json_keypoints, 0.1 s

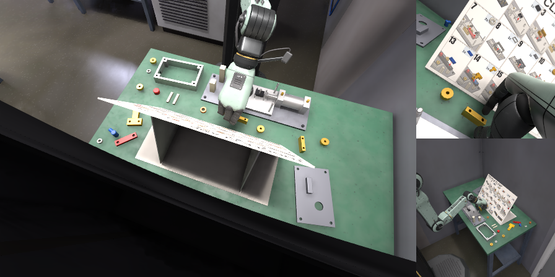R 581 105 848, 0 0 -100, 100 -9 0, 13, tips 19 33 149, 21 79 150, 8 52 90, -13 49 80. Base. Camera 918 136 1405, -37 -14 -92, -33 94 -1
{"arm": {"points": [580.8, 105.6, 967.6, 564.4, 106.7, 847.6, 597.3, 103.6, 847.6], "thumb": [19.5, 33.3, 148.8], "index": [20.7, 78.7, 149.7], "middle": [8.2, 52.3, 89.9], "ring": [-13.3, 48.7, 80.0]}, "base": [0.0, 0.0, 0.000]}

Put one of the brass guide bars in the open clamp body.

{"arm": {"points": [581.0, 105.6, 968.0, 565.1, 106.6, 848.0, 596.9, 103.7, 848.0], "thumb": [19.6, 35.8, 148.8], "index": [20.6, 77.9, 149.7], "middle": [8.2, 52.2, 90.0], "ring": [-13.3, 48.7, 80.1]}, "base": [-0.1, 0.0, 0.000]}
